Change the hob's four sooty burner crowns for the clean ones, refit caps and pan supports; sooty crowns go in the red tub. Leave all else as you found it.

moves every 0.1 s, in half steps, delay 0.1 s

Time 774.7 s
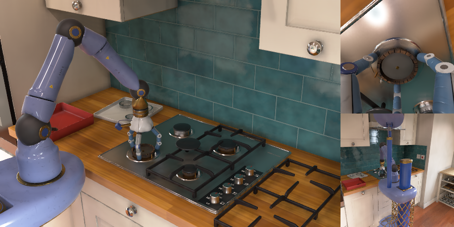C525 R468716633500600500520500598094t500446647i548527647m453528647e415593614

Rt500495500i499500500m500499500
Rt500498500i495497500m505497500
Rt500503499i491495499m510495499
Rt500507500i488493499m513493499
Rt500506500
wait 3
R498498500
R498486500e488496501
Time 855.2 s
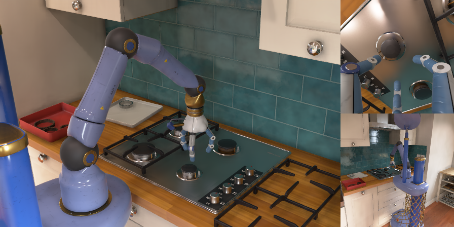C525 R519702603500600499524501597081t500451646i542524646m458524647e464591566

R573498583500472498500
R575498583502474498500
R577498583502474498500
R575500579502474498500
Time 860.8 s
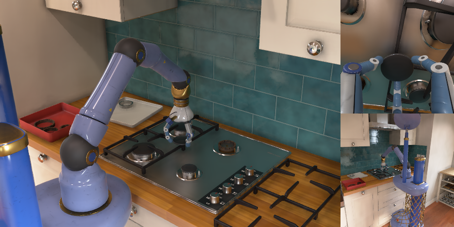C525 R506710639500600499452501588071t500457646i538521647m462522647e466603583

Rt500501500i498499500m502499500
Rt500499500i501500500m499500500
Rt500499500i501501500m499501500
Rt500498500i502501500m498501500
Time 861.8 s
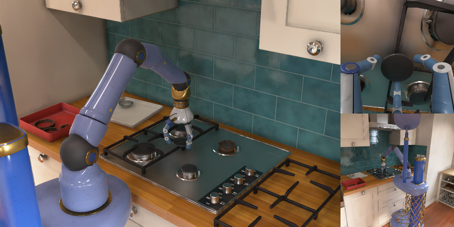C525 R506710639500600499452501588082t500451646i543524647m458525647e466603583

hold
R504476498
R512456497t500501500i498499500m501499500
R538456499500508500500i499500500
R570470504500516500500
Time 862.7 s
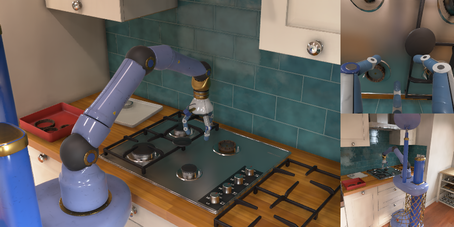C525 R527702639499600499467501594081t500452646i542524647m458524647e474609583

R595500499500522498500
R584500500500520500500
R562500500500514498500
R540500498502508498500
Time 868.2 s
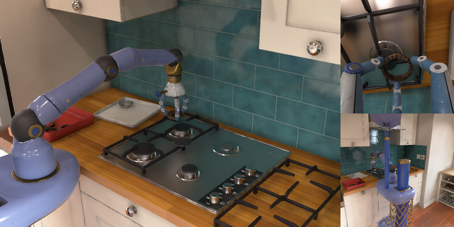C525 R498702686500600500484500599064t500460646i535520646m466519646e438631631

B500550500
B500546500
B500542500
B500536500
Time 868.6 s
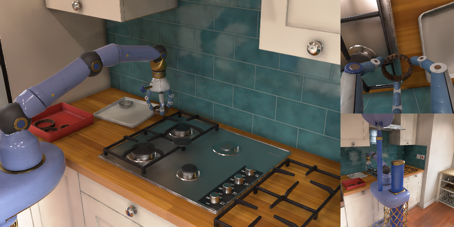C525 R482702700500600500484500599064t500460646i535520646m466519646e422631645

B501531500
B501524500
B500517500
B499511500
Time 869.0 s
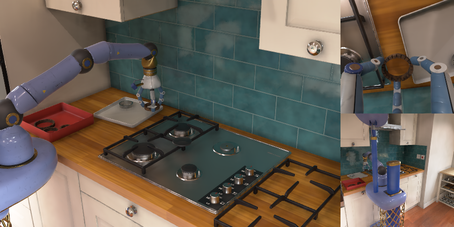C525 R474702708500600500484500599064t500460646i535520646m466519646e413631654

hold
hold
hold
hold
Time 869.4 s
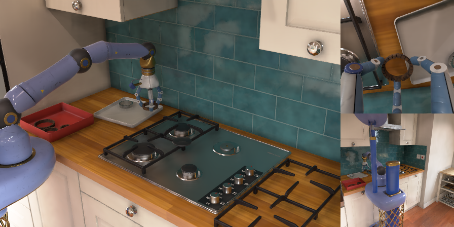C525 R472702709500600500484500599064t500460646i535520646m466519646e410631656

R494498499m509493498
R474500500500504500500
R448500499500508500500
R418496499500512500500
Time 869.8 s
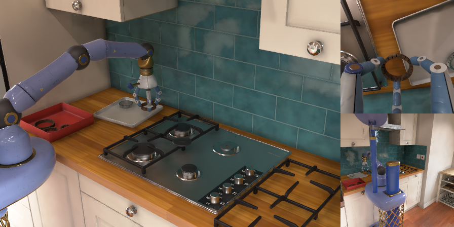C525 R469702709500600500486500599064t500460646i535520646m466519646e409628656

R400496499500516500500
R394498498500516500500
R396500499500516502500
R396498501498516502500
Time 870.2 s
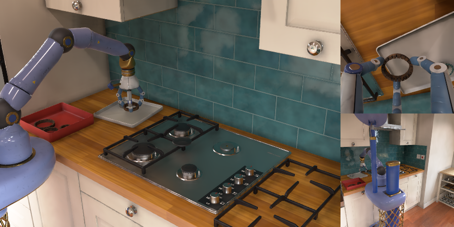C525 R448702708501600501497499600064t500460646i535520646m465519646e396610654

R395498503498516502500
R394498500500516502500
R396498499500516502500
R394498500498516502500
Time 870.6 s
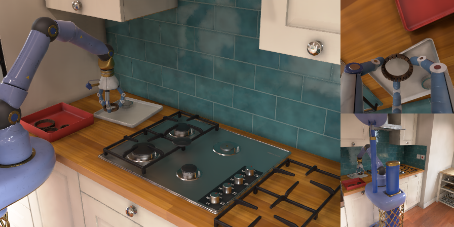C525 R425702708501600501509499600064t500460646i535520646m465519646e383600652

R393500504498516502500
R393502504500516502500
R394500500500516502500
R394498498500516502500
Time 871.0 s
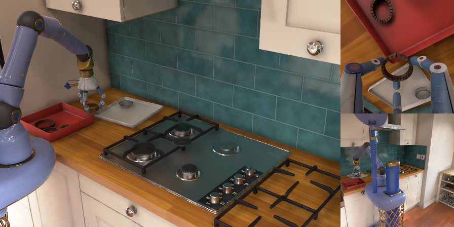C525 R403702709501600500521500598064t500460646i535520646m465519646e372593650

R398498499500516502500
R406500499498516502500
R418500501498514500500
R436498500500510500500
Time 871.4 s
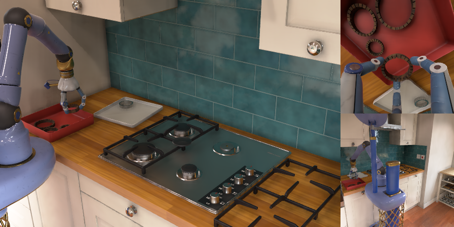C525 R381702708500600500533500595064t500460646i535520646m465519646e362589647

R458496500500506502500i491493498m510495498
R480498500500502502500
hold
hold
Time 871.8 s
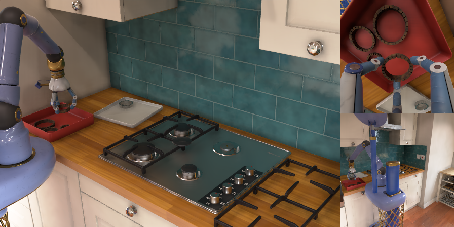C525 R374702708500600500536500593064t500460646i536519646m466519646e357588646

hold
hold
R502522498
R504546496
R504560498
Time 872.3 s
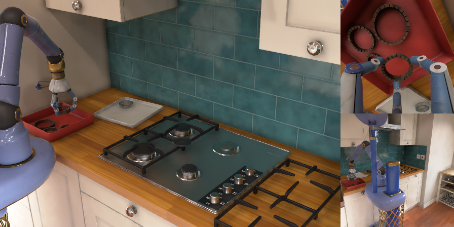C525 R374705708500600500536500593064t500460646i536519646m466519646e358589647

R500558498
R500546498
R500530498
hold
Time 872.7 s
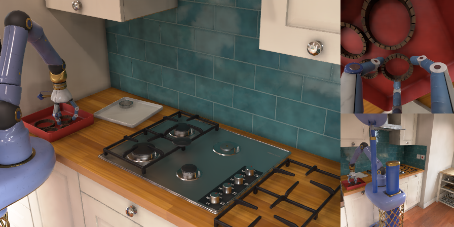C525 R374716708500600500536500593064t500460646i536519646m466519646e359593654

R500504500t500506499i492496499m506496499
R500500500t500502500i497499500m502498500
Rt500499500i501500500m499500500
Rt500499500i501500500m499501500
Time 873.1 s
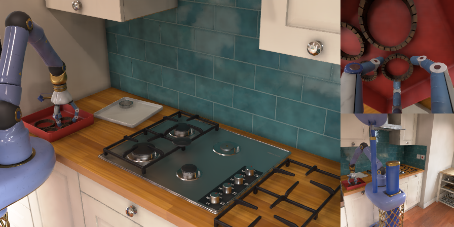C525 R374717708500600500536500593066t500459646i536520647m465519647e359594655

Rt500498500i502500500m499501500
Rt500498500i502501500m498501500
Rt500496500i503502500m497502500
Rt500497500m496503500
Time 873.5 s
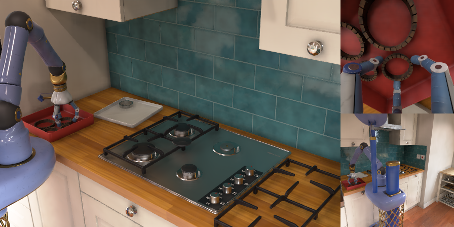C525 R374717708500600500536500593070t500456646i538521647m463520647e359594655

Ri502502500
hold
hold
Ri500501500
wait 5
R498500502
hold
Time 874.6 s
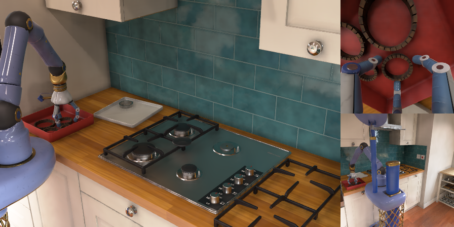C525 R374717708500600500536500593076t500454646i540523647m460523647e359594655

hold
hold
R502474498
R504446498
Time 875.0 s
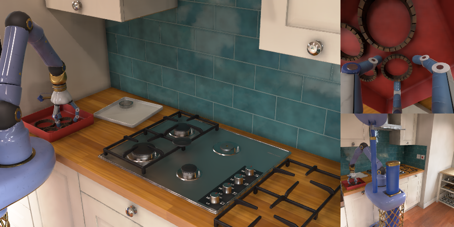C525 R374717708500600500536500593076t500454646i540523647m460523647e359594655

R512424503
R525418514t500497500i502501500m498502500
R551442533501496494500t500492500i507504500m493504500
R574474547501492488500
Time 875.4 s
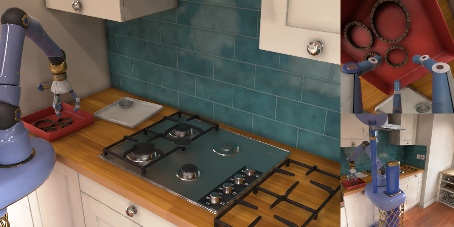C525 R377703709500600500536500593077t500453646i540523647m460523647e359589647

R585496554503490488500m496502500e516528540
R589502556503490488500
R587500556503490486500
R585500558505490486500
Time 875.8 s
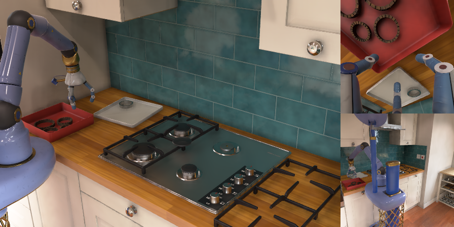C525 R394699720508600502530496595091t500446646i546527647m454526647e363594654

R585500558505490488500
R587500558505490488500
R589500558505490486500
R589502556505490486500
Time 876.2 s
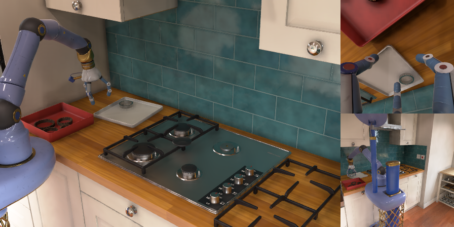C525 R412699733515599505522492597091t500446646i547527647m454526647e370603662

R587502556505490488500
R585502556505490488500
R581502556505492488500
R572504551505492488500
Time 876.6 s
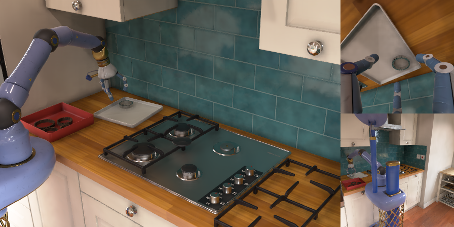C525 R430699745523597509514488598091t500446646i547527647m454526647e379616670

R555504539505494490500
R536500525503496494500
R517498514502498496500
hold
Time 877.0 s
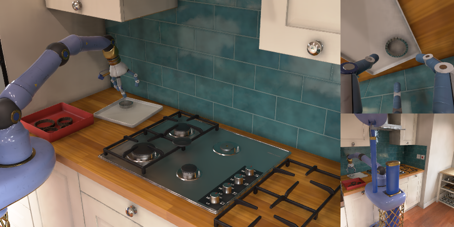C525 R442699753527595511510486599091t500446646i547527647m454526647e385631675

hold
hold
hold
R504524500
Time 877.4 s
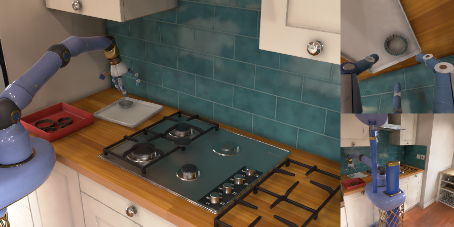C525 R443699754528595512509485598091t500446646i547527647m454526647e386632675

R508546499
R508558499
R506556499
R502546498
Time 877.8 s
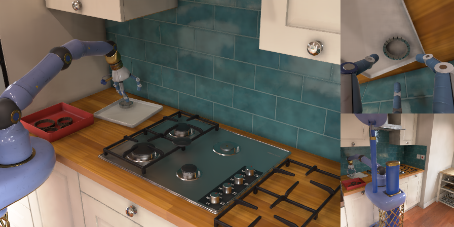C525 R444707754528595512509485598091t500446646i547527647m454526647e386635676

R500532498
R498516500
hold
hold
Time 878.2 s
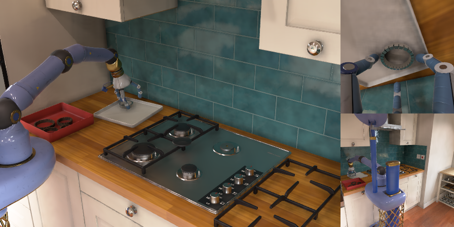C525 R444715753528595512509485598091t500446646i547527647m454526647e387638676

Rt500503500i498499500m502499500
Rt500506500i493496500m504498500
Ri491495500
Rt500505500i496497500m504498500
Rt500500501i501500500m504497500
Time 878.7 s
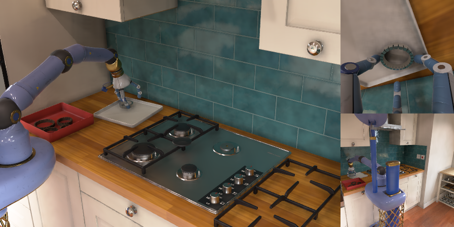C525 R444715753528595512509485598082t500451646i542524647m457525647e387638676

Ri501500500m504497500
Rt500502500i497498500m502499500
Rt500506499i492495499m505497499
R500498500t500510498i488493498m509495498
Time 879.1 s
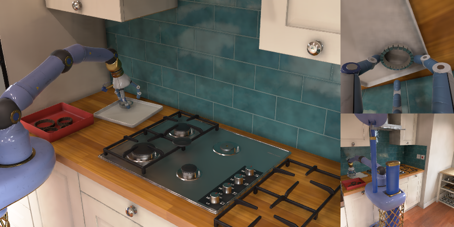C525 R444715753528595512509485598078t500451647i541524647m461522647e387638676

R500484500t500510498i488492498m509495498
R500464500t500512499i488490498m508495499
R500442500i489488498m506497499
R500432502t500510499i491487498m502499500
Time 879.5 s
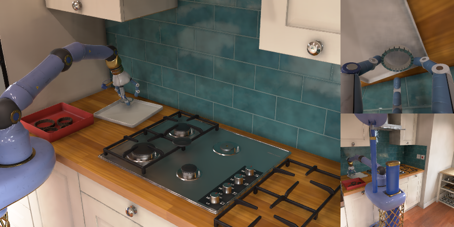C525 R444710754528595512509485598067t500454647i537526646m471516645e387636676

R500440502t500507499i494488499m498502501
R500460502t500506499i496490499m495503501
R500478500t500505499i497491499m494503501
R500492500t500504500i498493500m495503501
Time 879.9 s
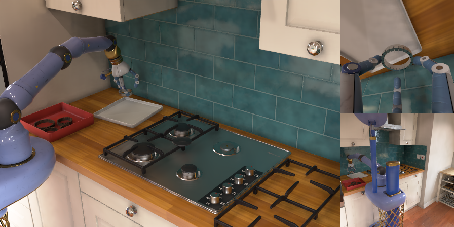C525 R444699754528595512509485598069t500454647i538525647m469518645e387634675

Rt500506499i495492499m499501500
Rt500510499i489489498m505497499
Rt500512498i487488497m507496498
B500496500
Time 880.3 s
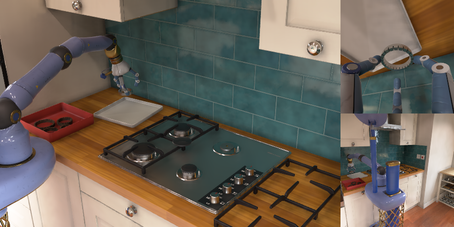C525 R444699754528595512509485598070t500454647i539524647m469518645e387634675

Rt500510499i489488498m502499500 B500490500
Rt500508499i493489498m497501501 B500482500
Rt500506500i495491499m495503502 B500474500
Rt500505499i496492499m494503501 B500467501
